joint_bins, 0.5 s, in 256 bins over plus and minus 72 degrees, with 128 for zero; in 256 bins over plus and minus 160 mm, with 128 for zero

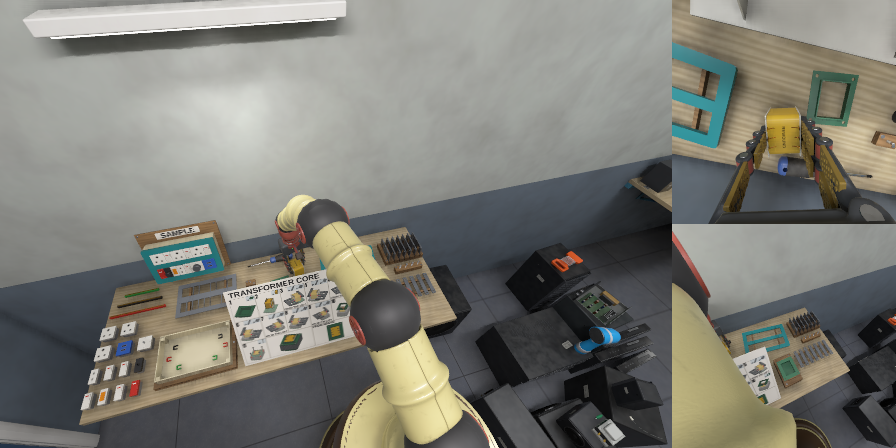R joints -15 59 21 59 0 41 -1, 731 193 813, -1 0 -100, -29 96 0, 46. Torso joints 339. Base. Camera 59 177 1828, 64 -15 -75, -22 -97 0

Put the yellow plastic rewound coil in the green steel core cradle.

128 117 127 134 128 134 128 77 128 128 128 128
